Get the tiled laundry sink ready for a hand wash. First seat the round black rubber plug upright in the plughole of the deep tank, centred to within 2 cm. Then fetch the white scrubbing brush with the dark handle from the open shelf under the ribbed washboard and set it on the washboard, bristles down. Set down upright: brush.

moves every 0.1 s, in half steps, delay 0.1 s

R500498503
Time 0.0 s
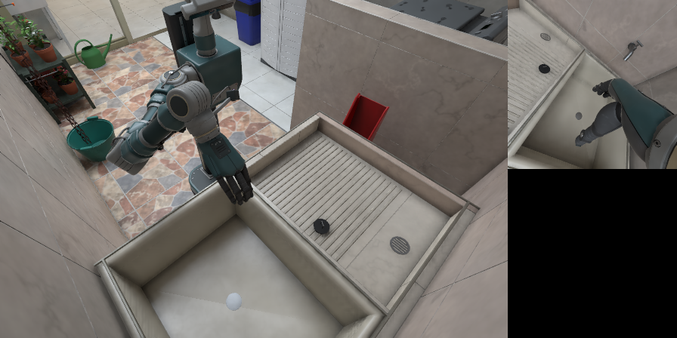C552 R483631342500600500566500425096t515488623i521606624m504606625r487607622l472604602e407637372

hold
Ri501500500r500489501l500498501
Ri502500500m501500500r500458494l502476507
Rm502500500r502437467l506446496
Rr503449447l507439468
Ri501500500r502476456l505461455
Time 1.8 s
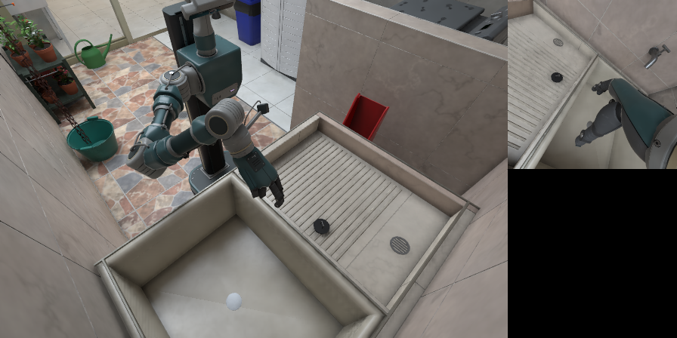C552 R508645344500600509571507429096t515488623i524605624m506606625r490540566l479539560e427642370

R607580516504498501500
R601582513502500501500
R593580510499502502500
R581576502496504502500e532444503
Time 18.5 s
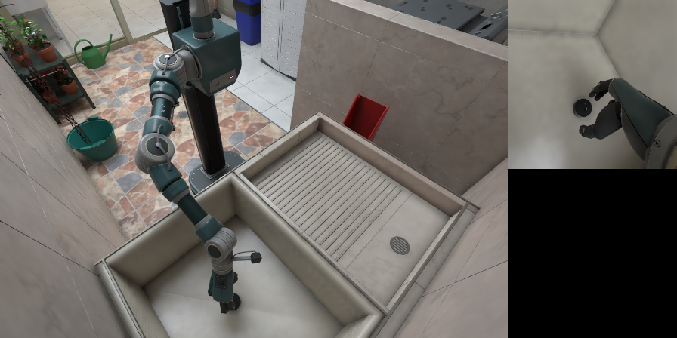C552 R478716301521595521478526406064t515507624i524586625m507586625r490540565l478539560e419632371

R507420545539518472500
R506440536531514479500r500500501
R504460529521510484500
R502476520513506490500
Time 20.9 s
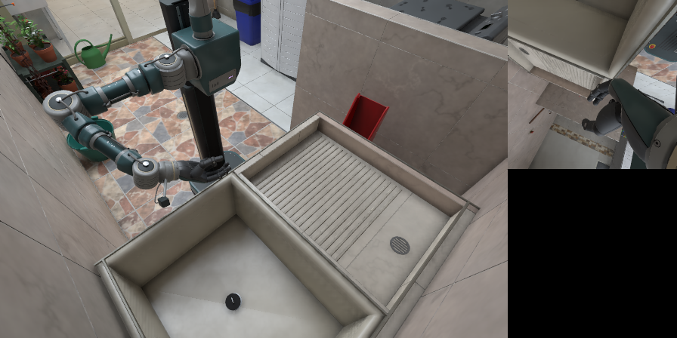C552 R471654383590459515534587536038t515520624i524574626m506573625r490540566l479539560e353622409

R500572609569520495500e489508517
R509592593564516501500e512518479
R515602575559512505500e540518442
R522606565555510506500e563526417
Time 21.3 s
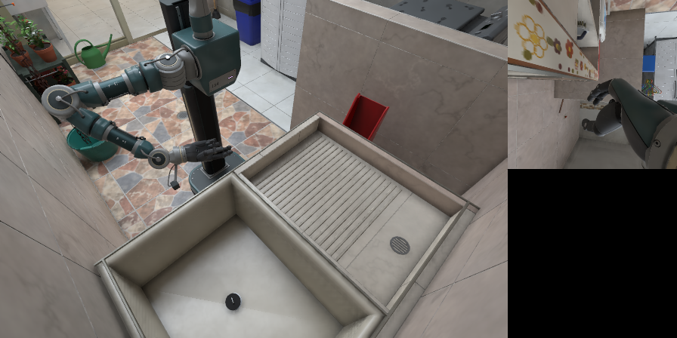C552 R471669401589457484542564564038t515520624i524574626m506573625r490540566l479539560e355624405

R530608558552512509500e579546415
R538608555552516512500e583572426
R552602553555522515500e586594444
R563596550554526516500e590606460
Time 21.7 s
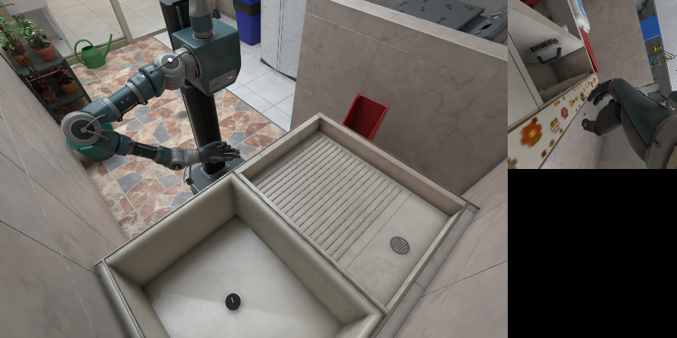C552 R478693412588474460547537580038t515520624i524574626m506573625r490540566l479539560e373639389

R577590545553530518500e594610474
R586584540551534519500e597614492
R594576537547538518500e607610506
R597566531543542517500e615602518
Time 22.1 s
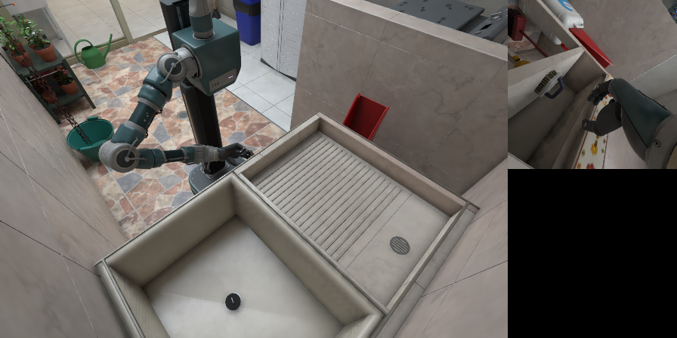C552 R498716421574509433566510575038t515520624i524574626m506573625r490540566l479539560e396665386

R589552524535540514500e608588527
R576540519525536510500
R555524512518528507500
R538512508512520505500
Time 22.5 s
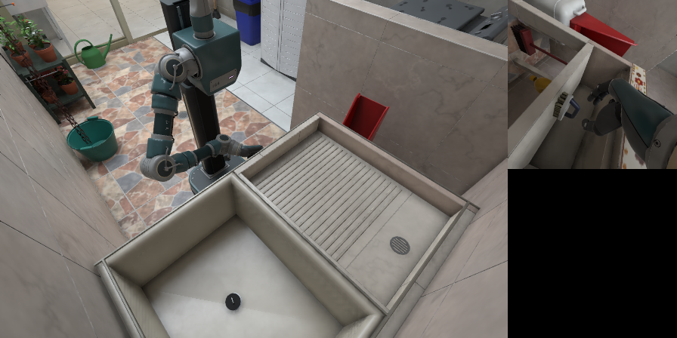C552 R513726425555528421582503558038t515520624i524574626m506573625r490540566l479539560e416681393

R520504504
hold
R500498500500502500500
R500498500
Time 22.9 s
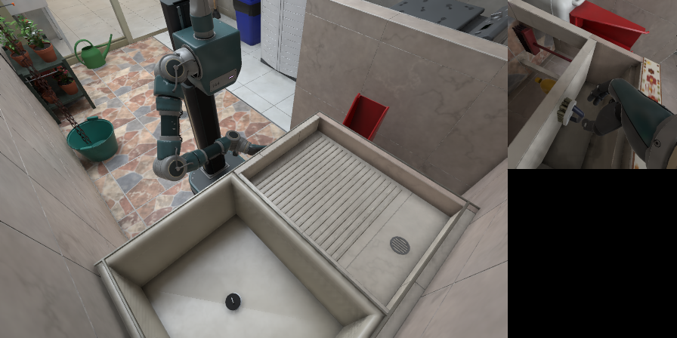C552 R516727426549532419585502552038t515520624i524574626m506573625r490540566l479539560e418683395

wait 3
R500500500
hold
R502500501
hold
hold
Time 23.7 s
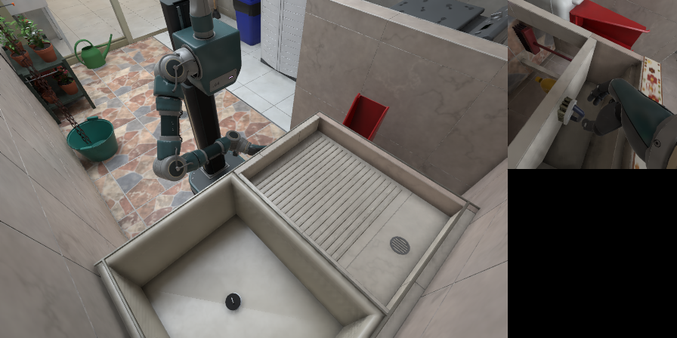C552 R516727425549532419585502552038t515520624i524574626m506573625r490540566l479539560e419683395

hold
R519502487500498497500
R537504468501498496500
R540504455501500498500
R537504450500502503500
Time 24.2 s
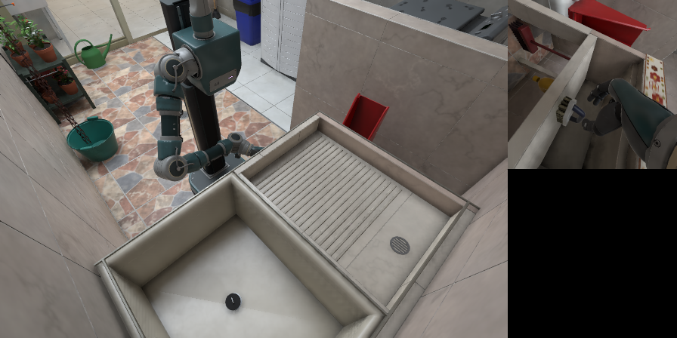C552 R522728419549532419585500552038t515520624i524574626m506573625r490540566l479539560e421682393

R532504449497502503500
R527504455
R522504467499500502500
R516502477
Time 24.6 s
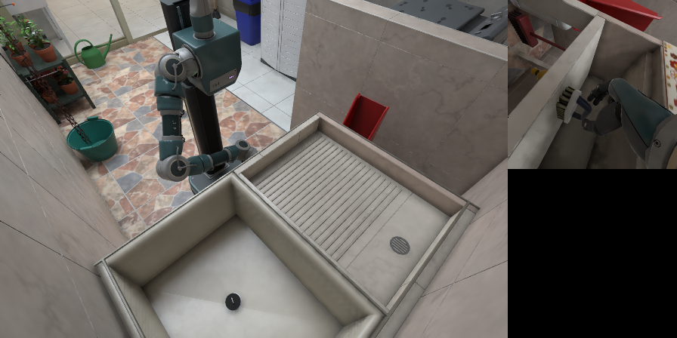C552 R528729409548532418586502551038t515520624i524574626m506573625r490540566l479539560e424679391

R509500489
hold
hold
hold
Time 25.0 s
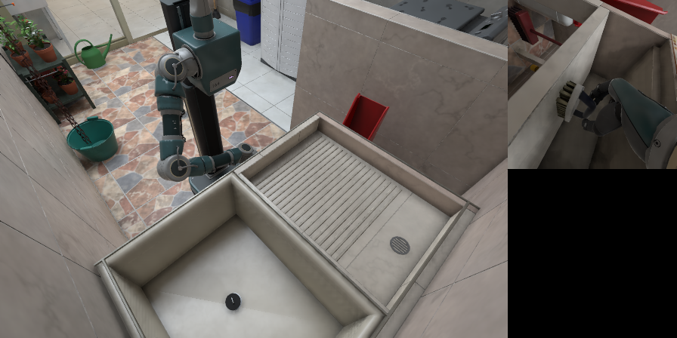C552 R529729407548532418586503551038t515520624i524574626m506573625r490540566l479539560e424678390

hold
hold
R499500504
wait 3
Rt500506500i500493500m500495500
hold
Ri500493500m500495500
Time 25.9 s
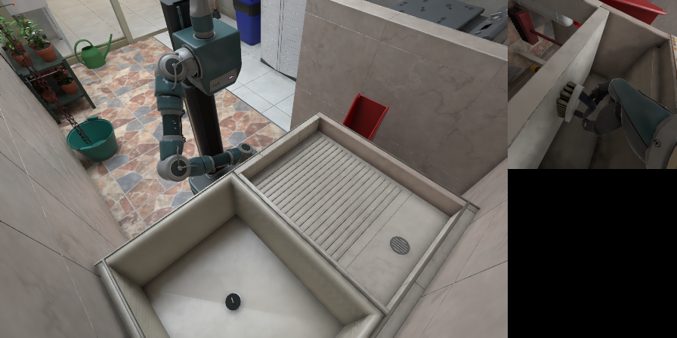C552 R529729408548532418586503551033t515523625i524570626m506571625r490540566l479539560e424678390

Rt500505500i500493499m500495500
Rt500504500i500493500m500495500
Rt500505500i500493500m500495500
Rt500505500i500494500m500495500
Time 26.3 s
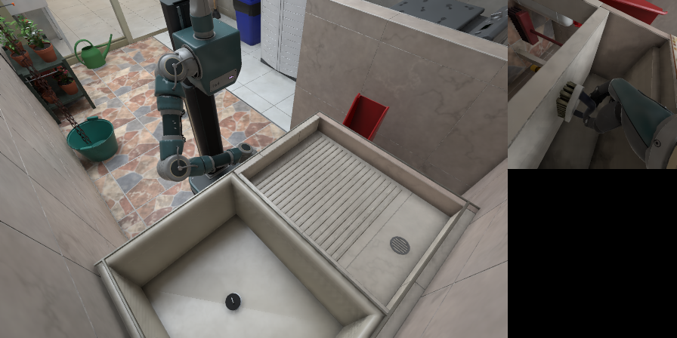C552 R529729408548532418586503551018t515529625i524561626m506564625r490540566l479539560e424678390

Rt500505500i499493500m500495500
Rt500505500i499493500m500495500
Rt500500499i499498500m500495500
Ri500499499m500495500
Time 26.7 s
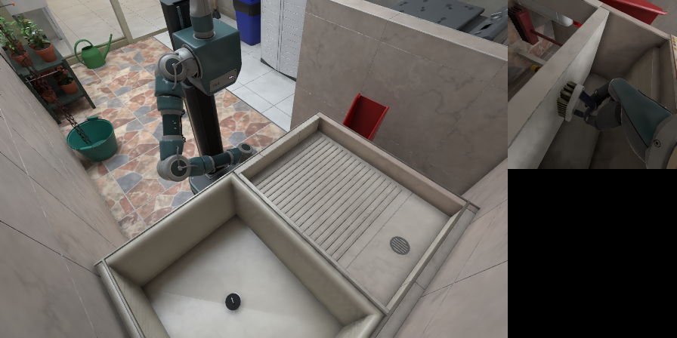C552 R529729408548532418586503551011t515531625i524557627m506558626r490540566l479539560e424678390

Rt500500499m500495499
Rm500494500
Rt501507499i499494499m500499499l500500499
Rt501512497i499492498m500498498r500500497l500500497
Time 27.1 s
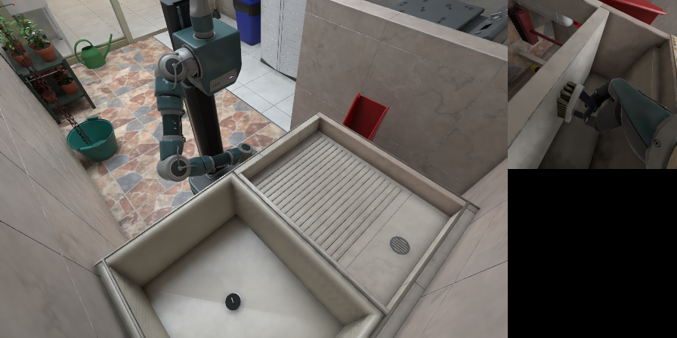C552 R529729408548532418586503551010t515529624i524556626m506554626r490540566l479539560e424678390

Rt501513497l501500497
Rt501513497i498493497m500496498r500500497
R495490512500496500500t501512497i498493497m500495498r500500497l501501498
R489472529502488501500i498492497l500500498
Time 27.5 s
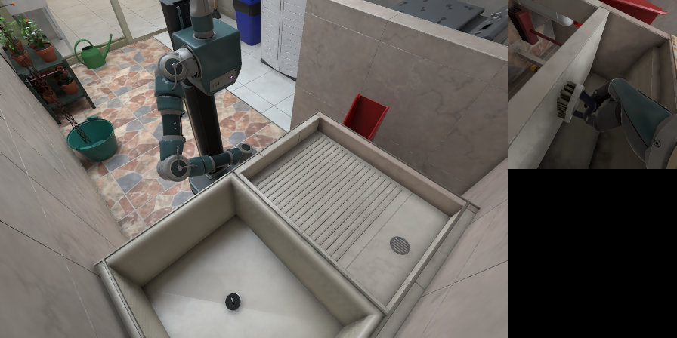C552 R529729408548532418586503552008t515532624i525555626m506555625r490540563l479539557e424678390

R484460544500478500500r500500497l500500498
R481462551500472500500r500500497l500500498
R480466556500468500500t502514496i497491497m499494497l500501498
R482468556500464500500t502515496m499493497r500501497l500501498
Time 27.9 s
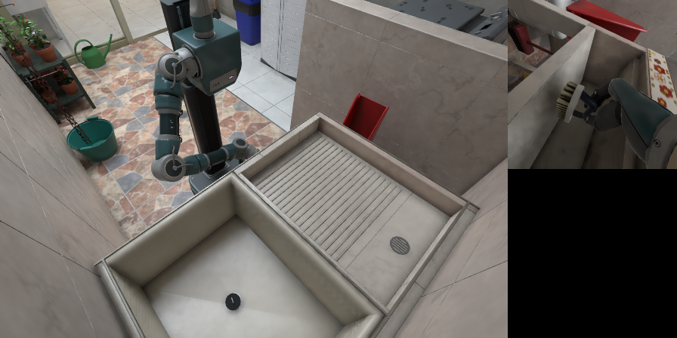C552 R526721418562533428575502566008t515532624i525555626m507555625r490540560l479540554e419673386

R485470558500464500500t502516495i497490496l500501498e491464477
R489468564500462500500e507458472
R492464572500458500500t502515495r499501499l500501499e521452471
R499458582500454500500e543446470
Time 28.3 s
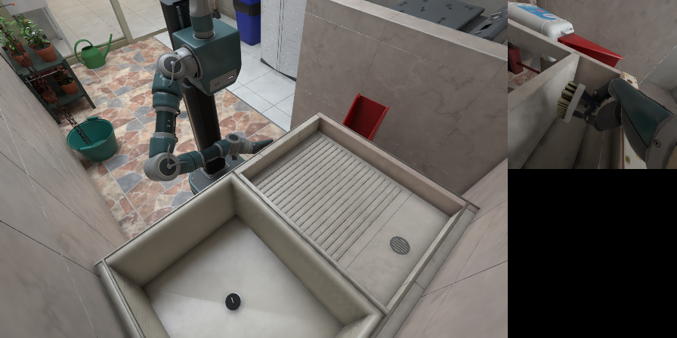C552 R523713434581532452550502586007t515532624i525555626m506554625r490541557l478541552e420664381

R506454593501450498500e559448476
R515450601503450500500r500501499l500500499e582444480
R522438599502452501500e599430484
R529420587500454500500e604408488
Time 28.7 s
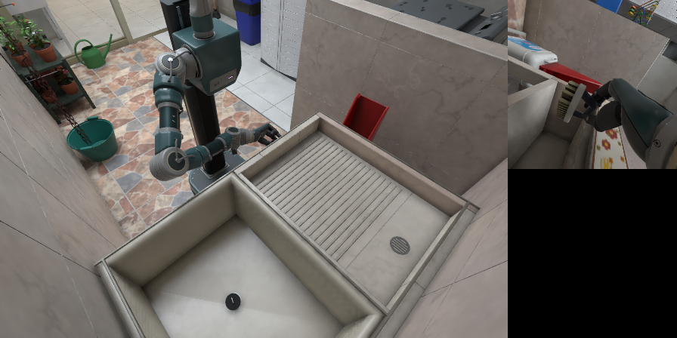C552 R525704453593532480520501598007t515532624i525555626m506554625r490542556l478542551e438651376

R529404568500460500500e592388493
R525394552500466500500e568384499
R522386536500472500500e540386502
R525382520500478500500e516392503
